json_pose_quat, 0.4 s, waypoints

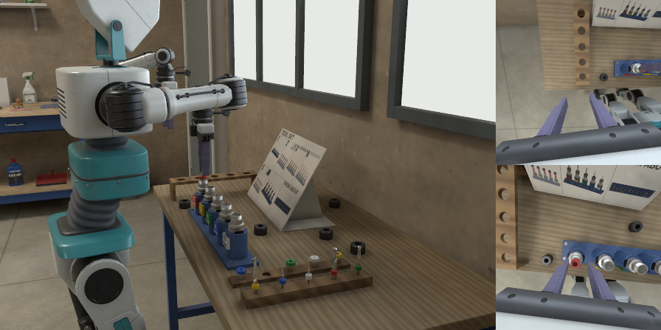R 384 132 171, 0 0 -100, -17 -98 0, 46. L 350 409 293, 0 0 -100, -2 -100 0, 54. Base. Camera -201 -1365 580, 44 87 -24, 89 -45 -1
{"right": {"position": [0.384, 0.132, 0.171], "rotation": [0.001, -0.996, 0.087, 0.001], "gripper": 0.046}, "left": {"position": [0.350, 0.409, 0.293], "rotation": [0.000, 1.000, -0.011, 0.000], "gripper": 0.054}, "base": [0.000, 0.000, 0.000]}

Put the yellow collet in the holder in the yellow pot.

{"right": {"position": [0.431, -0.020, 0.187], "rotation": [0.000, -0.996, 0.087, 0.001]}}
